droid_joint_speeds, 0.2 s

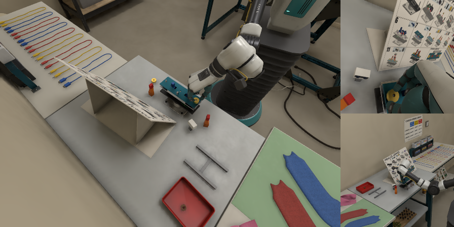R joints 62 -6 64 -32 -98 48, 664 -256 118, -3 5 -100, 58 -81 -6, 10, tips 16 27 124, 16 62 124, 6 43 70, -10 40 63, -22 40 56. Torso joints 249. Base. Camera 1043 -207 630, -46 -20 -87, -43 90 2

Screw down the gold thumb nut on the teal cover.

[-0.26, 0.22, 0.69, 0.87, 0.19, -1.38, 0.77, -0.003, -0.006, -0.001, -0.001, 0.020, -0.001, 0.002, -0.001, 0.005, 0.000, 0.000, 0.000, 0.000, 0.000, 0.000, 0.000, 0.000, 0.000, 0.00]
